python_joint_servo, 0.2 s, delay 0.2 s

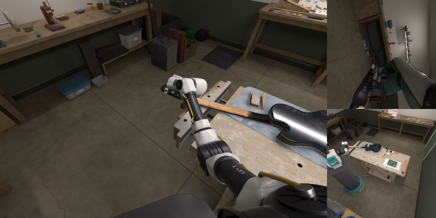R joints 33 11 74 33 -51 -70, 684 -286 97, 59 -26 -77, 60 78 20, 8, tips 15 30 124, 15 62 125, 7 45 63, -10 43 56, -22 42 52. Torso joints 461. Base. Head -18 48. Camera 68 -28 661, 64 -20 -74, -31 -95 0
arm.servo_j([0.577, 0.193, 1.295, 0.575, -0.888, -1.227])
arm.gripper.move(0.008)
arm.move_thumb(0.015, 0.030, 0.124)
arm.move_index(0.015, 0.062, 0.125)
arm.move_middle(0.007, 0.045, 0.063)
arm.move_ring(-0.010, 0.043, 0.056)
arm.move_little(-0.022, 0.042, 0.052)
torso.move(0.461)
base.move(0.000, 0.000, 0.000)
head.move(-0.312, 0.836)

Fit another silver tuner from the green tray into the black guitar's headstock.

arm.servo_j([0.581, 0.185, 1.271, 0.560, -0.856, -1.224])
arm.gripper.move(0.000)
arm.move_thumb(0.015, 0.037, 0.123)
arm.move_index(0.016, 0.055, 0.123)
